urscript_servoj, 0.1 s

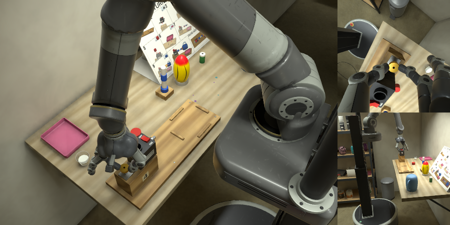R joints -28 38 -1 126 -3 18 0, 427 193 155, 0 0 -100, 93 37 0, 22, tips 0 -24 175, 30 95 176, 0 22 177, -30 94 177. Torso joints 984. Base. Camera 2 567 1056, 36 -53 -77, -85 -52 -3
servoj([-0.4952, 0.6671, -0.0141, 2.2012, -0.0437, 0.3170, -0.0060])
rq_move(218)
set_thumb([0.000, -0.024, 0.175])
set_index([0.030, 0.095, 0.176])
set_middle([0.000, 0.022, 0.177])
set_ring([-0.030, 0.094, 0.177])
set_torso([0.984])
set_base([0.000, 0.000, 0.0000])

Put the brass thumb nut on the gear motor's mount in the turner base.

servoj([-0.5049, 0.6912, -0.0179, 2.2005, -0.0388, 0.2808, 0.0054])
rq_move(242)
set_thumb([0.000, -0.012, 0.171])
set_middle([0.000, 0.002, 0.170])
set_ring([-0.030, 0.095, 0.176])
set_base([0.000, 0.000, 0.0003])
